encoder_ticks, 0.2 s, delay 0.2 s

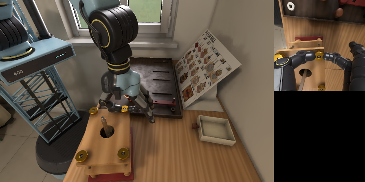R joints -16 32 -11 107 9 41 -32, 689 76 1000, 0 0 -100, 85 53 0, 16, tips 0 -22 156, 30 95 177, 0 18 158, -30 95 177. Torso joints 554. Camera 912 -141 1364, -46 60 -66, 81 59 -3
1871,2412,1923,3270,2145,2517,1681,16,0,-22,156,30,95,177,0,18,158,-30,95,177,554

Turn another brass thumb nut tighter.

1853,2412,1902,3274,2162,2517,1756,2,0,-9,149,30,95,177,0,-4,146,-30,95,177,554
